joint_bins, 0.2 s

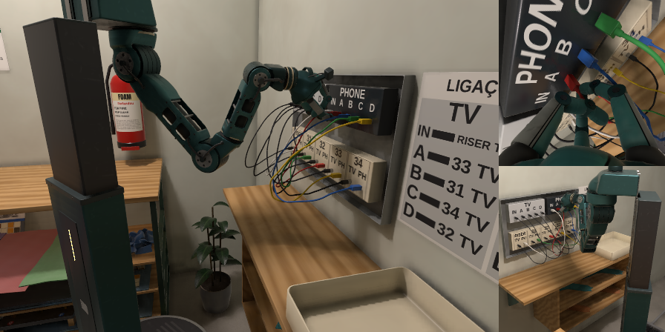R joints 70 36 119 35 -73 166, 377 -481 381, 58 -44 -68, -54 41 -73, 10, tips 0 29 105, 4 2 146, -5 3 147. Torso joints 734. Base. Camera -422 -826 493, 75 59 -30, 63 -78 1

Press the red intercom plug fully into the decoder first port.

128 128 128 128 128 128 29 128 129 129 128 128 128 128 128 128 128 128 128 128
